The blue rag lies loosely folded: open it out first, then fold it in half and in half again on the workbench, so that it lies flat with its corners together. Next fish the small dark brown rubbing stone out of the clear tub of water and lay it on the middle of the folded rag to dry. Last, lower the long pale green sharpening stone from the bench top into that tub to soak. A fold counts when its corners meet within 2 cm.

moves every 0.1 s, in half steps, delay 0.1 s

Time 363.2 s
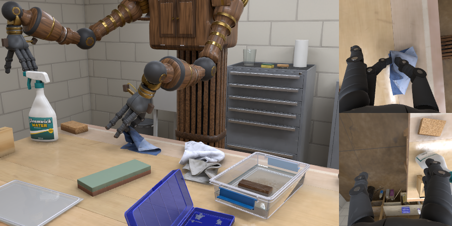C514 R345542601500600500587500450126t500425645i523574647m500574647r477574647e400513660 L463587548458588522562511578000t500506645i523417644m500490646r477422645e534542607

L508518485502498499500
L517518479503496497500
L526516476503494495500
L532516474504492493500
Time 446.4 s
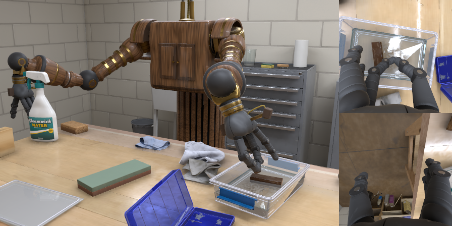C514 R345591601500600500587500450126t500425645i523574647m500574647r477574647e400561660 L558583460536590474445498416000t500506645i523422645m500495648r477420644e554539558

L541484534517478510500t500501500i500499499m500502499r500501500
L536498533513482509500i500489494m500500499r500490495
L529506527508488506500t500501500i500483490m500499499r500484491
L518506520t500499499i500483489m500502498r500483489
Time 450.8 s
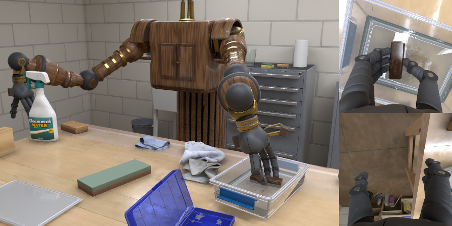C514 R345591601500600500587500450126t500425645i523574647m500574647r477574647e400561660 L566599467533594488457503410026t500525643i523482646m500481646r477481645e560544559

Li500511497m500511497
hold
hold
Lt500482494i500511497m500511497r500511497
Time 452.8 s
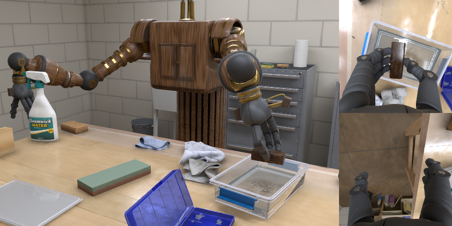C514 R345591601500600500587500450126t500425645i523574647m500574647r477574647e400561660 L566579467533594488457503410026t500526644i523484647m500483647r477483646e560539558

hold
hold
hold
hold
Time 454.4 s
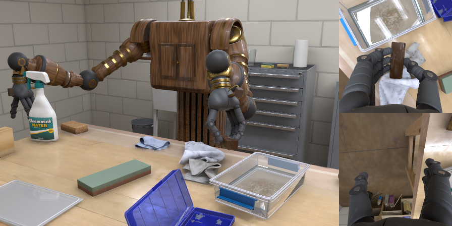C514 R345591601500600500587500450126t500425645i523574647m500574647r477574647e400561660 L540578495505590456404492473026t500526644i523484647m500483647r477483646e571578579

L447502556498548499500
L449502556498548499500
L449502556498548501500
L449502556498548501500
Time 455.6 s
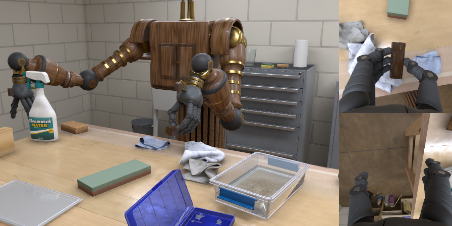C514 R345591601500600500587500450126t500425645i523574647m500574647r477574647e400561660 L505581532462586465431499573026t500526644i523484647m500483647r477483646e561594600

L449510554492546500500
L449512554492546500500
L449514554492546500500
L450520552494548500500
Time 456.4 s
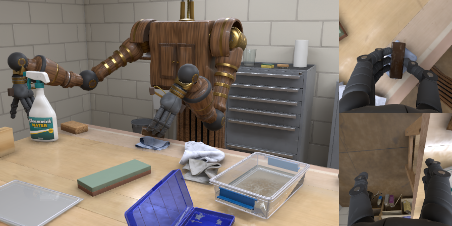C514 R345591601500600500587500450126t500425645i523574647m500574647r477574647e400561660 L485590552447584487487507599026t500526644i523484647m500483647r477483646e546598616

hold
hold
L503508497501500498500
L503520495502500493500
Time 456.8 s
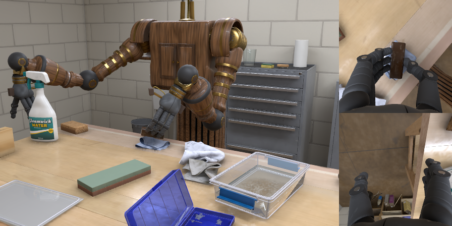C514 R345591601500600500587500450126t500425645i523574647m500574647r477574647e400561660 L485590551447584487487507599026t500526644i523484647m500483647r477483646e546598616

L501524498502500491500
L500520500500500494500
L501514502500500494500
L500510500
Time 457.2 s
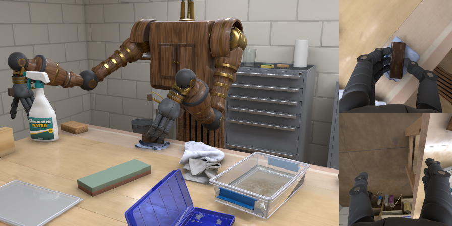C514 R345591601500600500587500450126t500425645i523574647m500574647r477574647e400561660 L486596551452587488488507599026t500526644i523484647m500483647r477483646e545599617

L500506500499498498500
L500504500499498498500
L501500502499500498500
hold
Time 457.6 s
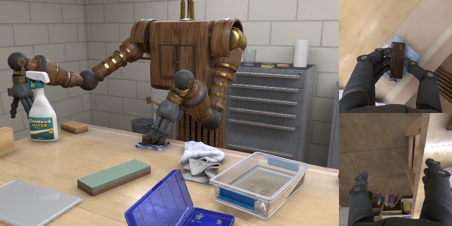C514 R345591601500600500587500450126t500425645i523574647m500574647r477574647e400561660 L485597551454588488487507599026t500526644i523484647m500483647r477483646e543599618

hold
hold
Lt500490497i500506498m500506498r500505499
Lt500499500i500501500m500501500r500501500
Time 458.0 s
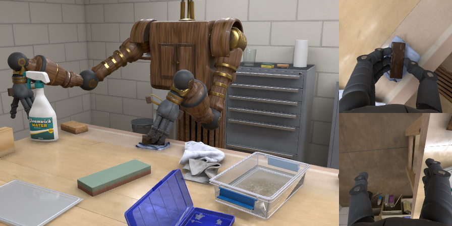C514 R345591601500600500587500450126t500425645i523574647m500574647r477574647e400561660 L486597551454588488487507599026t500526644i523484647m500483647r477483646e543599618

Lt500502500i500498500m500498500r500499500
L500500500t500502500i500497500m500497500r500497500
Lt500503500i500496500m500496500r500496500
Lt500507500i500489500m500489500r500490500
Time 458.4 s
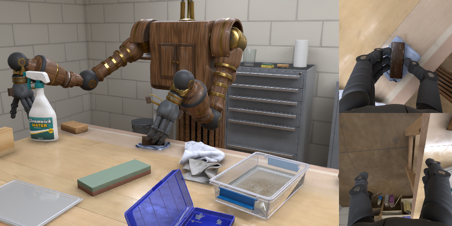C514 R345591601500600500587500450126t500425645i523574647m500574647r477574647e400561660 L485597551454588488487507599031t500528644i523482647m500480647r477480647e543599618

Lt500505501i500489500m500491500r500491500
Lt500502501r500493500
L502490499499500504500
L502478501500500506500i500497500m500498500r500497500
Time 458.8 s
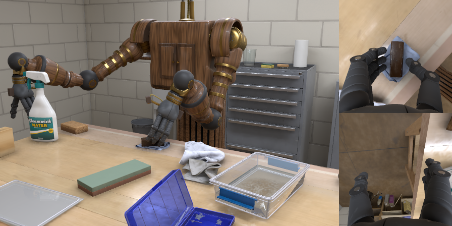C514 R345591601500600500587500450126t500425645i523574647m500574647r477574647e400561660 L486596551453587487487507599045t500533645i523471647m500471647r477471647e544599618

L500462500499500511500t500505500i500493500m500493500r500493500
L498448494498500515500t500501500i500499500m500498500r500498500
L492448471496492507500t500508500i500492500m500492500r500492500
L481458439495480497500t500515500i500485500m500485500r500485500
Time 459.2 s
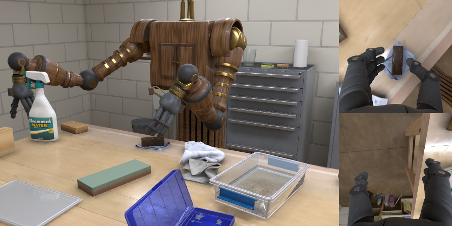C514 R345591601500600500587500450126t500425645i523574647m500574647r477574647e400561660 L485588550447583486486508599050t500535645i523467647m500467647r477467647e546598614

L469472419495472489500t500521500i500479500m500479500r500479500
L467482412496470485500m500484499
L468488409498472486500t500511499i500491499m500491499
L469492407499472488500
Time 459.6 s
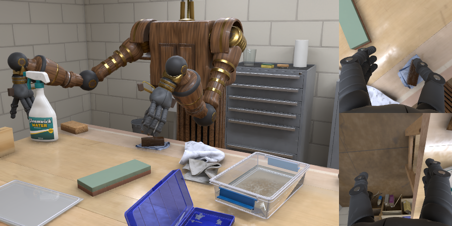C514 R345591601500600500587500450126t500425645i523574647m500574647r477574647e400561660 L478582529459587473465512593090t500554645i523447647m500447647r477447647e533587602

L469496407499470490500
L469498407498472494500
L469500407499472498500t500501500
L469502407500472500500
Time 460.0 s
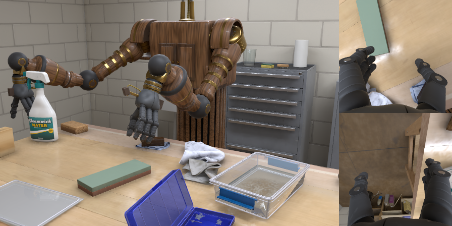C514 R345591601500600500587500450126t500425645i523574647m500574647r477574647e400561660 L473582511469589467450514585093t500556645i523445647m500445647r477446647e528578593

L471502406501474502500
L472504408501476502500
L475510420501476504500
L479516433501480504500
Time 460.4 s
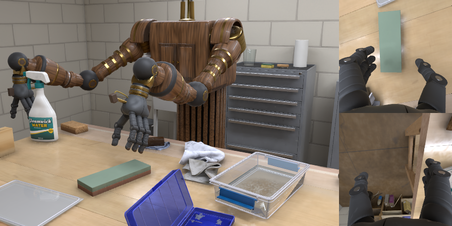C514 R345591601500600500587500450126t500425645i523574647m500574647r477574647e400561660 L466583489476590463433512573094t500557645i523445647m500445647r477446647e523559579

L481518439499482504500
L486512458499488502500
L495506483499494502500
hold
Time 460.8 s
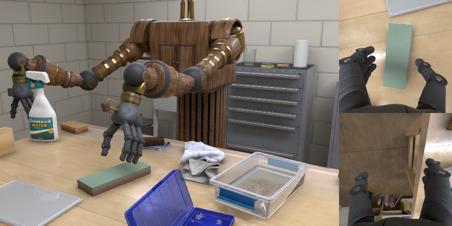C514 R345591601500600500587500450126t500425645i523574647m500574647r477574647e400561660 L463586480478589461426510566094t500557645i523445647m500445647r477446647e522548574

hold
L500500500t500499500i500501500m500501500
L498512499500502500500
L493526498
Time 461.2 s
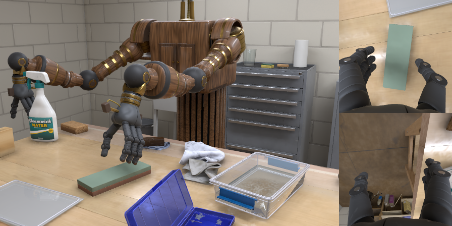C514 R345591601500600500587500450126t500425645i523574647m500574647r477574647e400561660 L463587480477589461426510567093t500556645i523446647m500446647r477446647e522548574

L496548499
L498562501
L502554501
L502534499
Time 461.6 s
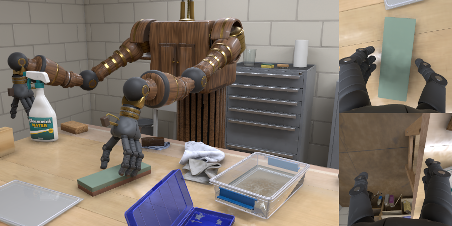C514 R345591601500600500587500450126t500425645i523574647m500574647r477574647e400561660 L462598480477589461426510567092t500556645i523446647m500446647r477446647e522549574

L501516502
hold
Lt500492500i500509500m500509500r500508500
L500502500t500488500i500512500m500512500r500511500
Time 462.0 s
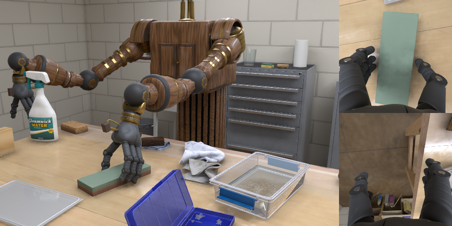C514 R345591601500600500587500450126t500425645i523574647m500574647r477574647e400561660 L462600480477589461426510567092t500556645i523446647m500446647r477446647e522549574

Li500512500m500512500r500511500
Lt500492500i500512500m500512500r500512500
Lt500498500i500511500m500501500r500512500
Lt500506500i500499500m500499500r500512500
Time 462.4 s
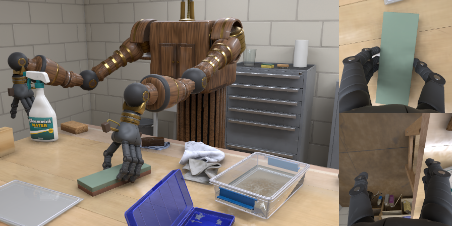C514 R345591601500600500587500450126t500425645i523574647m500574647r477574647e400561660 L462600479477589461426510567072t500548645i523459647m500458647r477456647e522549574

Lt500498500i500502500m500503500r500499500
Lt500487500i500506500m500508500r500502500
Lt500477498i500512499m500513499r500509499
Lt500477497i500514498m500514498r500512499
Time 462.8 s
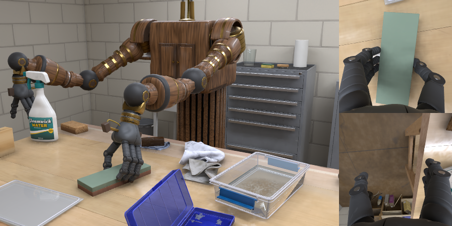C514 R345591601500600500587500450126t500425645i523574647m500574647r477574647e400561660 L462600479477589461426511567071t500546645i523459647m500458647r477458647e522549574

Lt500475496i500517497m500517497r500515498
Lr500516498
Li500516498m500517498
Lr500515498
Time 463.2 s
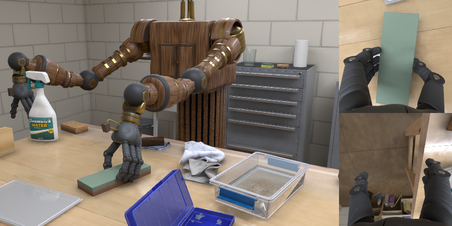C514 R345591601500600500587500450126t500425645i523574647m500574647r477574647e400561660 L462600479477589461426511567070t500546645i523461646m500459647r477459646e522549574

hold
hold
hold
hold
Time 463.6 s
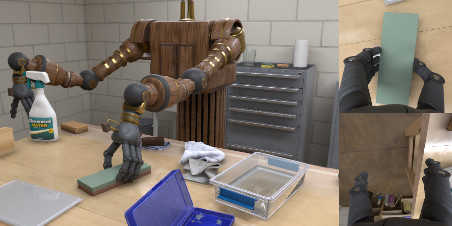C514 R345591601500600500587500450126t500425645i523574647m500574647r477574647e400561660 L462600479477589461426511567070t500546645i523461646m500459647r477459646e522549574

hold
hold
L499498502
L499490502
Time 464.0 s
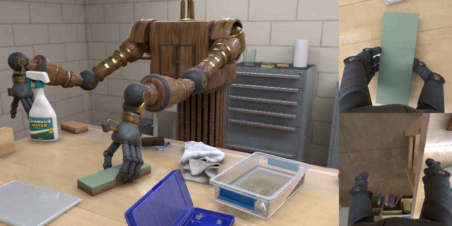C514 R345591601500600500587500450126t500425645i523574647m500574647r477574647e400561660 L462600479477589461426510567070t500546645i523461646m500459647r477459646e522549574

L499480502
L499468502
L500450500
L501442502i500508499
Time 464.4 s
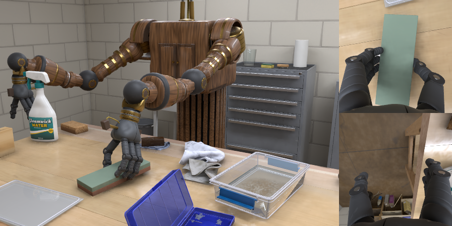C514 R345591601500600500587500450126t500425645i523574647m500574647r477574647e400561660 L462596480477589461426510567070t500546645i523465646m500459647r477460646e522549574

L502434501
L501442504
L501460502
hold
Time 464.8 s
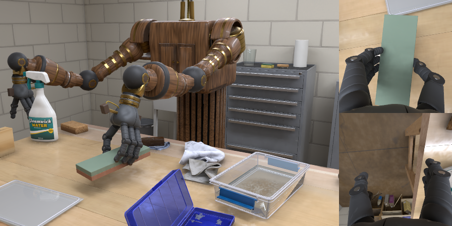C514 R345591601500600500587500450126t500425645i523574647m500574647r477574647e400561660 L462586479477589461426510567070t500546645i523465646m500459647r477460646e522547574

hold
hold
hold
hold
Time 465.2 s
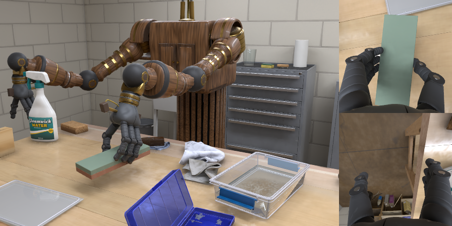C514 R345591601500600500587500450126t500425645i523574647m500574647r477574647e400561660 L462586479477589461426510567070t500546645i523465646m500459647r477459646e522547574

L501490504
L501488504
hold
hold
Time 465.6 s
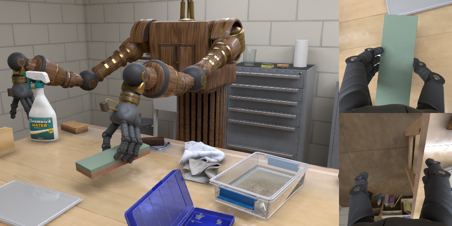C514 R345591601500600500587500450126t500425645i523574647m500574647r477574647e400561660 L462585479477589461426510567070t500546645i523465646m500459647r477460646e522547574

hold
L530484512
L558476523
L575474524500498500500
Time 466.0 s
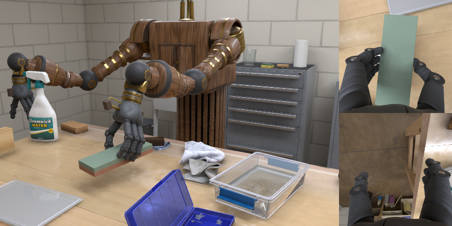C514 R345591601500600500587500450126t500425645i523574647m500574647r477574647e400561660 L466584481477589461426510567070t500546645i523465646m500459647r477459646e523550574

L580472519
L582476512500498500500
L583480506
L583482499502498499500
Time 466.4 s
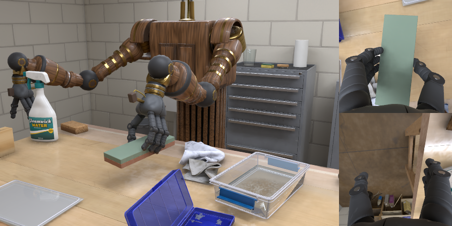C514 R345591601500600500587500450126t500425645i523574647m500574647r477574647e400561660 L483580484477589461425510566070t500546645i523465646m500459647r477460646e532562576

L584482495
L583482493500498500500
L582484489
L582486487500498500500
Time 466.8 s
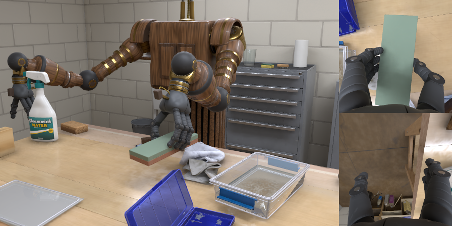C514 R345591601500600500587500450126t500425645i523574647m500574647r477574647e400561660 L500578482478589461424510565070t500546645i523465646m500459647r477460646e544567574

L581486485
L579488484499498498500
L580488481
L579488480500498500500
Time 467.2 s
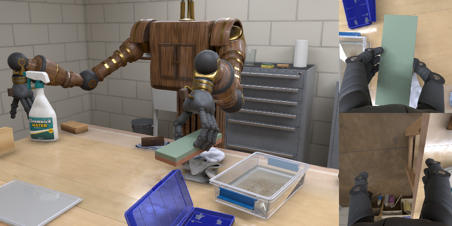C514 R345591601500600500587500450126t500425645i523574647m500574647r477574647e400561660 L518577479479589460424510564070t500546645i523465646m500459647r477460646e557567571

L579490478500496500500
L576492476
L576492474500498500500
L576494474500498500500
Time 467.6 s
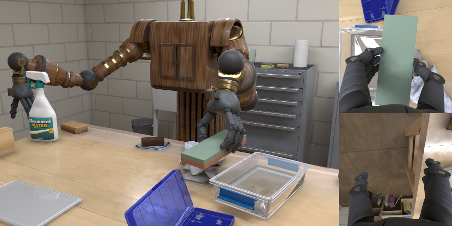C514 R345591601500600500587500450126t500425645i523574647m500574647r477574647e400561660 L535576473480589460423510563070t500546645i523465646m500459647r477460646e570564568

L578494474
L575496472498498501500
L575498470
L571506472500496500500
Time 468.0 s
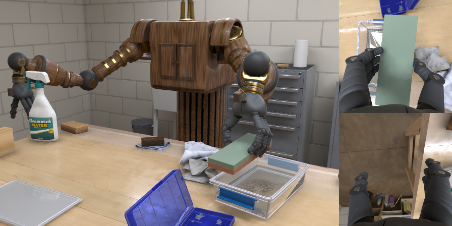C514 R345591601500600500587500450126t500425645i523574647m500574647r477574647e400561660 L551577466480589460422510562070t500546645i523465646m500459647r477460646e580560567

L567512473
L543510484
L517498495
L501492504
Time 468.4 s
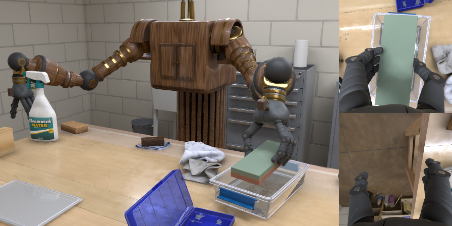C514 R345591601500600500587500450126t500425645i523574647m500574647r477574647e400561660 L563580461480589460421509561070t500546645i523465646m500459647r477459646e585555565

hold
hold
hold
L502510501496500501500
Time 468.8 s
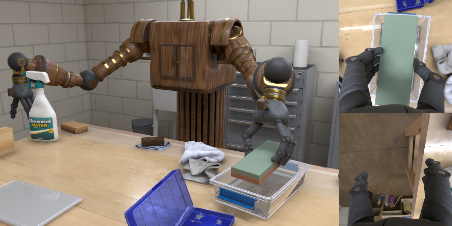C514 R345591601500600500587500450126t500425645i523574647m500574647r477574647e400561660 L563580461480589460421510560070t500546645i523465646m500459647r477460646e585556565

L502526501497500503500
L502532501499500502500
L501530502
L499530504498500501500
